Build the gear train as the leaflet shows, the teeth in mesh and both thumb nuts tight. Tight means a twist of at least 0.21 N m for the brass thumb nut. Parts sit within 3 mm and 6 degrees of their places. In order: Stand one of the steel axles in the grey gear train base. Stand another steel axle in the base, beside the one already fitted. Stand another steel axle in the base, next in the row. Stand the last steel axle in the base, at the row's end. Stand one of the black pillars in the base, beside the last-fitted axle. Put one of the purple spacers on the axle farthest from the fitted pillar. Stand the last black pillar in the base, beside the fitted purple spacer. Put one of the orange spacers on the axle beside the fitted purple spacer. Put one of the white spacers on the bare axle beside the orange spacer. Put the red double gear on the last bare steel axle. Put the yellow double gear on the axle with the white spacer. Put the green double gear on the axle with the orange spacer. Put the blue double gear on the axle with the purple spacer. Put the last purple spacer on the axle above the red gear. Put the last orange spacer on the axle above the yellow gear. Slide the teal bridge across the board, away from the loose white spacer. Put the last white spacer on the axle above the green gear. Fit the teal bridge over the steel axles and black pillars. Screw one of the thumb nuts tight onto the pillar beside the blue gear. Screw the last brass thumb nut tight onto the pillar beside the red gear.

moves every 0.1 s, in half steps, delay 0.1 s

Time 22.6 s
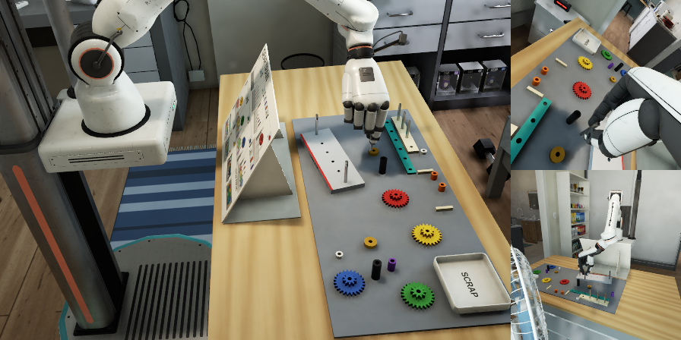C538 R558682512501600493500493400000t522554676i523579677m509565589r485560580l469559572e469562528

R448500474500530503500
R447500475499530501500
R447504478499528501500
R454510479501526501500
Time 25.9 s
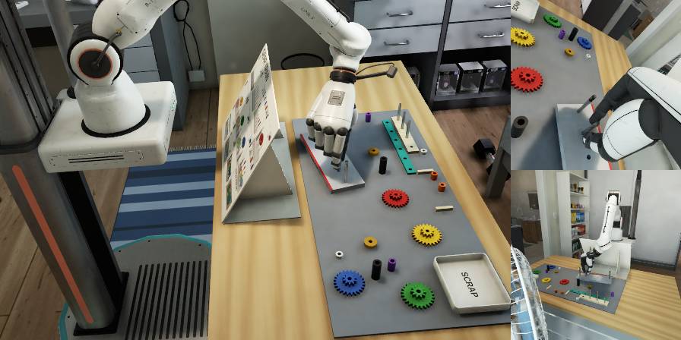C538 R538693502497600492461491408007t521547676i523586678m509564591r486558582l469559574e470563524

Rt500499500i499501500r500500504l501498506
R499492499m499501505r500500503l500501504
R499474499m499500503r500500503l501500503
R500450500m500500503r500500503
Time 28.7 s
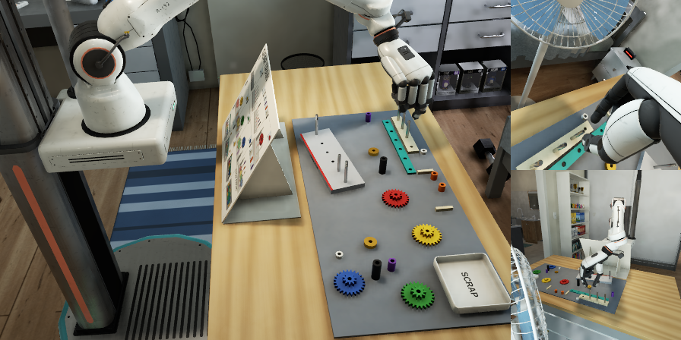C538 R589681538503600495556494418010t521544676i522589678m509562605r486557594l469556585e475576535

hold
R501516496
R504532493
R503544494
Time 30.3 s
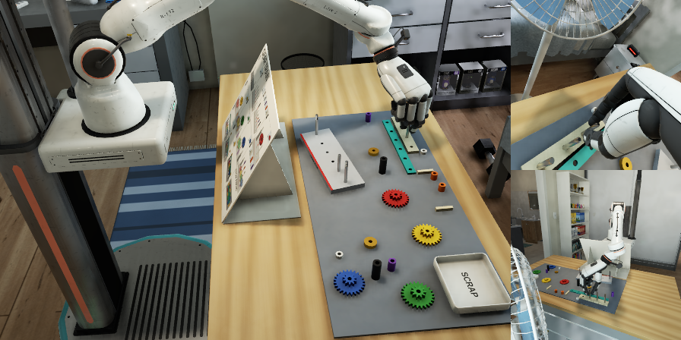C538 R590693537503600495556494418000t522552676i523580678m509562606r486557594l469556585e478583536

R499502499t499500500i500499500
R499502499t501504498i501496498m500500498r500500498l501500498
Rt501507498i501493497m500499495r500500496l501500496
Rt501507498r500500496
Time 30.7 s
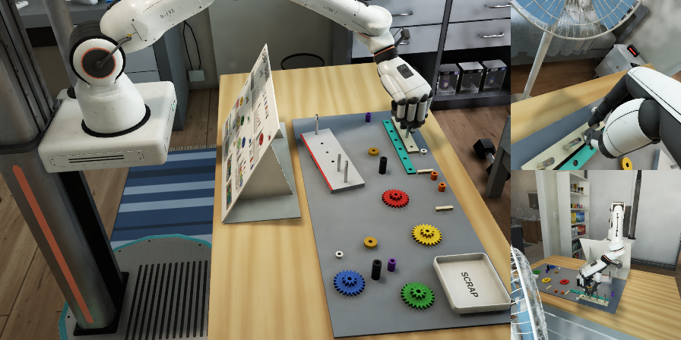C538 R590694537503600495556494418000t521553676i523578678m509562604r486557593l470556584e478583536

Rt501507498m500500495r500500496l501501496
Rm500500495r500500496l501501496
Rr500500496
Rm500500496r500501496l500501497
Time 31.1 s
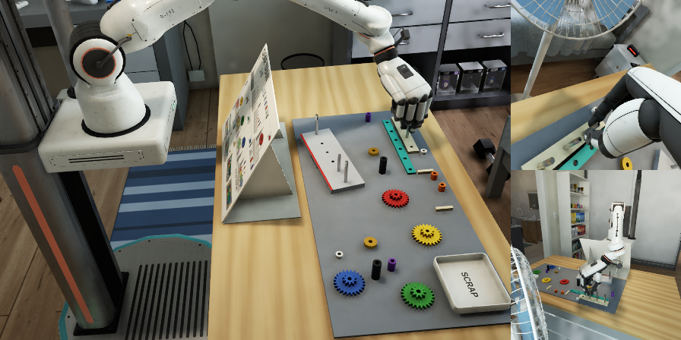C538 R590694537503600495556494418000t522553676i523578678m509562598r486557587l470557578e478583536

Rm500500496r500501496l500501497
R499498499
R499496499m500500496r499501497l500501497
R499494499
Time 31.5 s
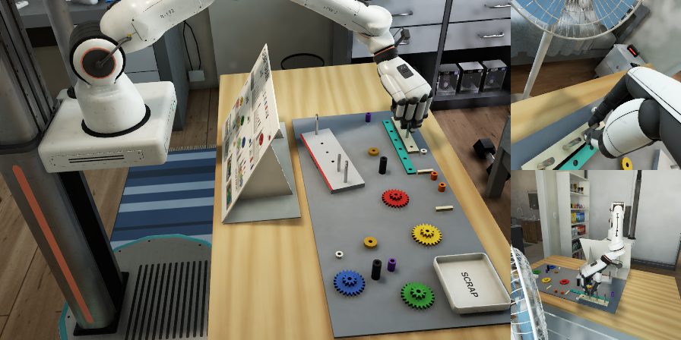C538 R590693537503600495556494418000t522553676i523578678m509562594r486558583l470558575e478583536

R499492499m500501497r499502498l500501498
R497490497
R497490497m500502498r500502498
R497488497
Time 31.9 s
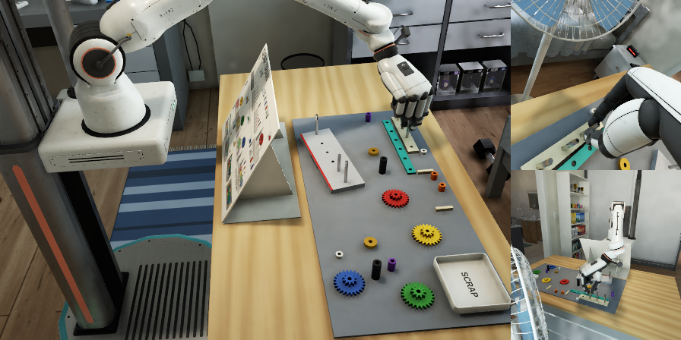C538 R590691537503600495556494418000t522553676i523578678m509563590r486559581l469559573e478582536

R496486499500502500500
R486476492500508500500
R473468486500514500500
R459470479500520500500
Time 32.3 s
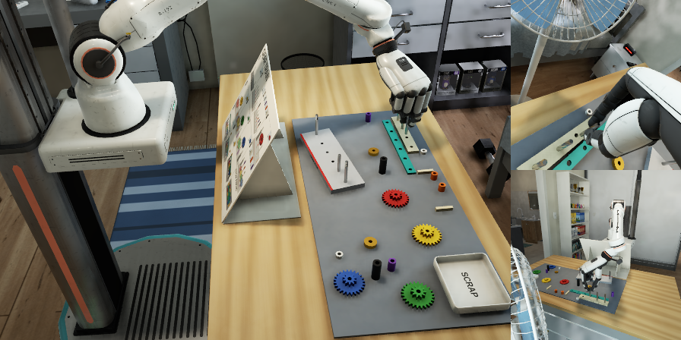C538 R588687536503600495553494415000t522553676i523578678m509565590r486560580l469559573e477579536

R450480478499524501500
R441490476499528501500
R438496473499530501500
R435500470500530503500
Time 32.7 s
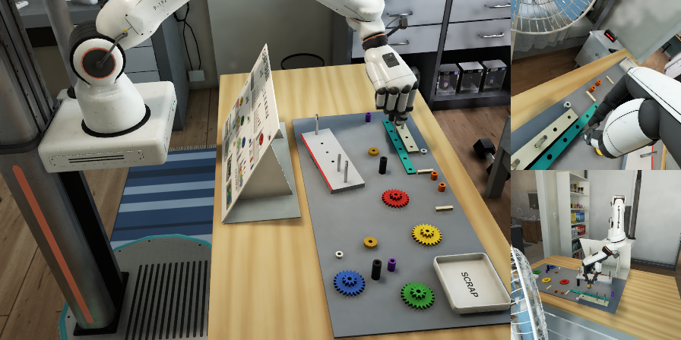C538 R576683531503600494534493406000t522553676i523578678m509565590r486560580l469559573e472570535

R435502470500532503500
R434500472499532501500
R435500473499530501500
R435500473500530503500
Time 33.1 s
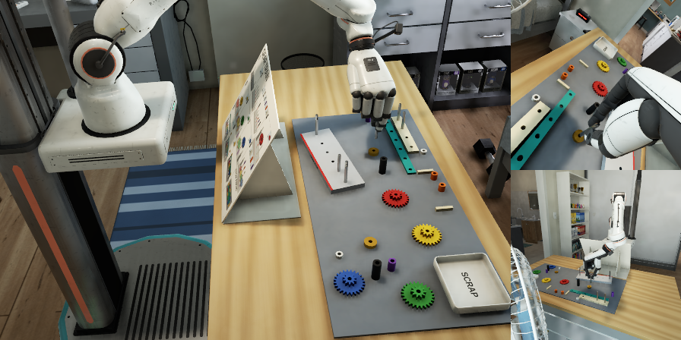C538 R564683526502600494514493401000t522553676i523578678m509565590r486560580l469559573e470566534

R437502471500532503500
R435502470500532503500
R438502470500530503500
R438504470500530503500
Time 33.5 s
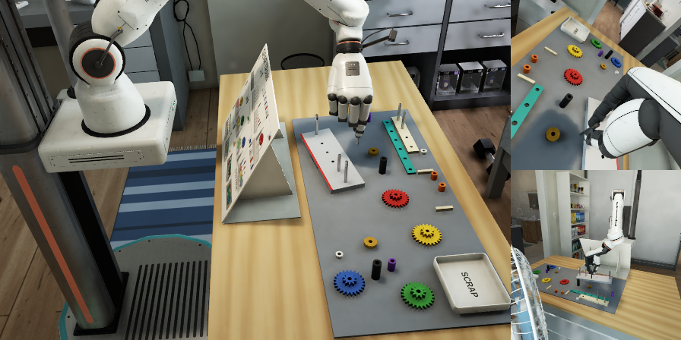C538 R550682520500600494491494401000t522553676i523578678m509565589r486560580l469559573e467561532

R441506473500530503500
R447510475500526503500
R455514481500522503500
R468522484499516501500
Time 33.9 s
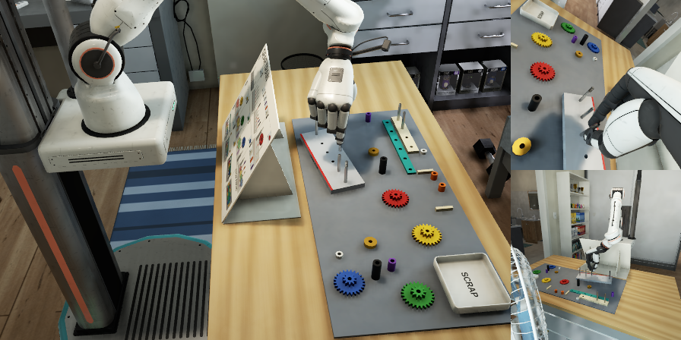C538 R539684514499600494471494404000t522553676i523578678m509565589r486560580l469559573e465558529

R483526492499508501500
R491520495
hold
hold
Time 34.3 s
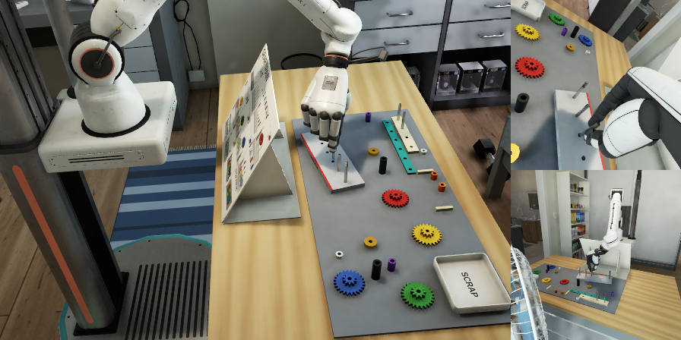C538 R535688513498600494466493406000t522553676i523578678m509565589r486560580l469559573e466559529

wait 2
R497502497499500501500
R496504496
R497508497
R499510499
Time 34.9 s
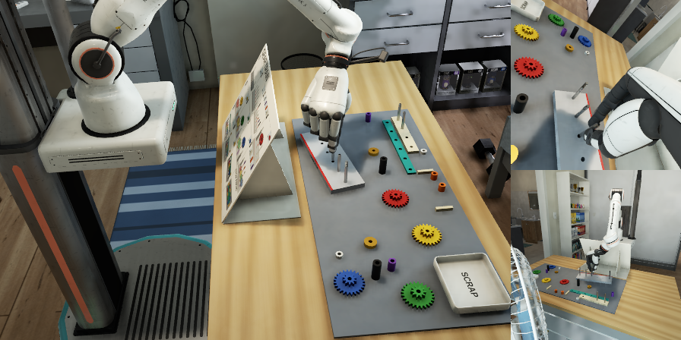C538 R535688512497600493466492406000t522553676i523578678m509565589r486560580l469559573e467560529

R499510499
R497508497
R497508497
R499506499
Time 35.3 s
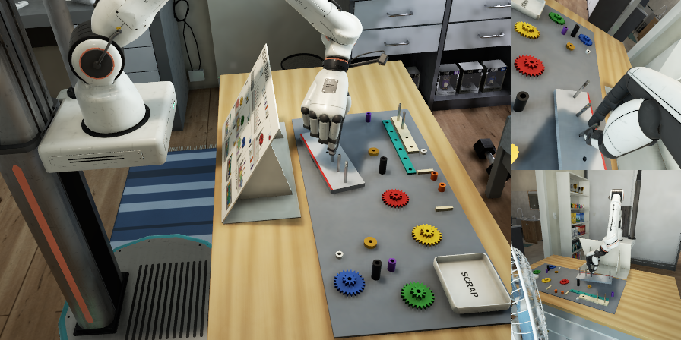C538 R535690512497600493466492406000t522553676i523578678m509565589r486560580l469559573e467561529

R499506499
R497506500
R497508500
R500508500t502505499i501495499
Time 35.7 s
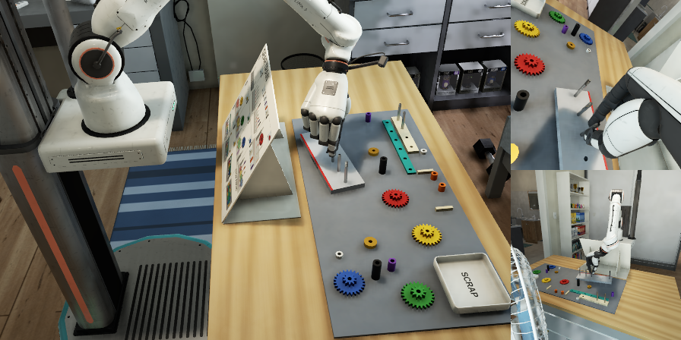C538 R535691512497600493466492406000t522553676i523578678m509565589r486560580l469559573e468561529

R500508500t500502500i500498500
R499506499t500499500i500501500
Rt500499500
Rt500498499i500502499
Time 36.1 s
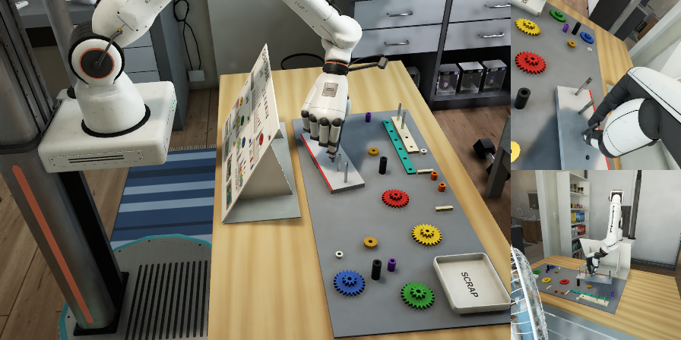C538 R535692512497600493466492406000t522553676i523579678m509565589r486560580l469559573e468562529

Rt500498500i500503500
Rt500494500i499508500m500499502r500499502l500499502
Rt500494500i499508500m500501505r500496504l500500504
Rt500495500i499506500m500499507r500498508l500499505
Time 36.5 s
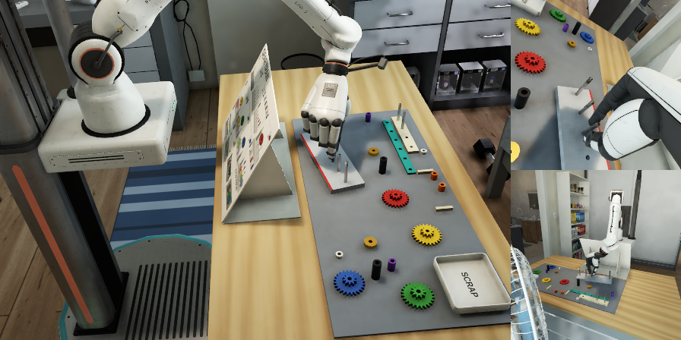C538 R535693512497600493466492406003t521549676i523582678m509564590r486560580l469559573e468562529

Rm500498511r500499506l502496505
R499486499r500500504l501497505
R497464500t500499501m499501505r500500503l500500504
R501436501500498500500i499501500m499500503r500500503l500501504
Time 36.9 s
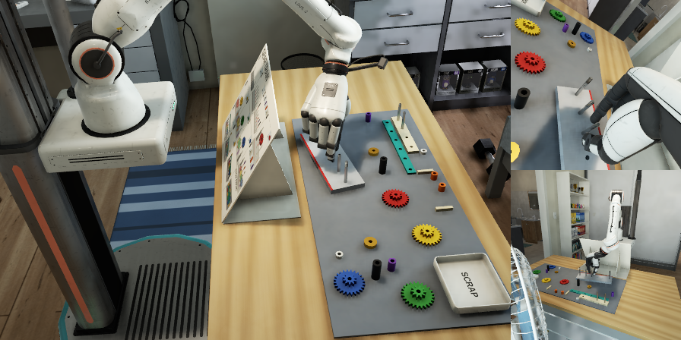C538 R535692512497600493466492406009t521545676i522589678m509562601r486557588l470555580e468561529

R506414503500496500500m500500503r500500503l501500503
R523412513500488500500r500500503
R544420529500478500500r500500503l501499501
R564446543499470501500
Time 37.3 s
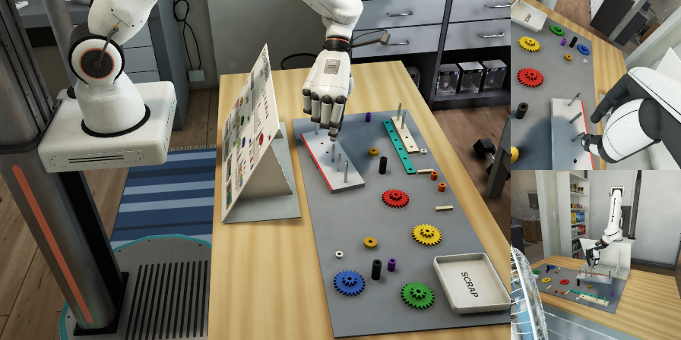C538 R538675514498600493471493405011t521544677i522590678m509562605r486557592l470556584e462554528

R574474549500464500500
R576496551500462500500
R573498551501462499500
R573500551501462499500
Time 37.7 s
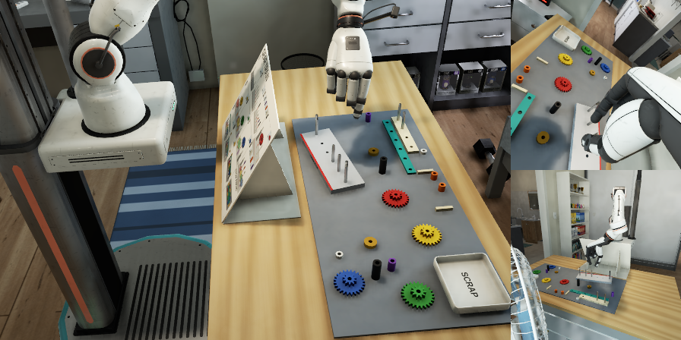C538 R553667524498600492495492400011t521544677i522590678m509562605r486557594l470555584e463557532

R574500549501460499500
R576502551503460497500
R576502553501460496500
R576506551501460496500
